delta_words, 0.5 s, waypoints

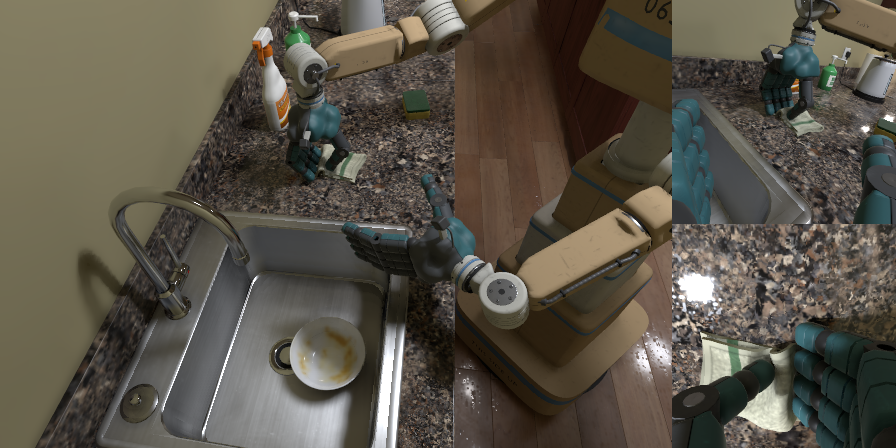R -97 749 826, 2 100 0, -99 2 17, 19, tips 0 -23 179, 43 21 183, 14 21 183, -14 21 183, -43 21 183. L 63 661 566, -57 11 81, 78 -23 58, 156, tips 0 97 180, 43 -93 183, 14 -93 183, -14 -93 183, -43 -93 183. Camera 1650, -6 77 64, 100 8 0

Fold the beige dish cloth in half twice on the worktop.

R left 5 down 2 tipright 1 close 19t500516495i500493499m500493499r500493499l500493499 L left 1
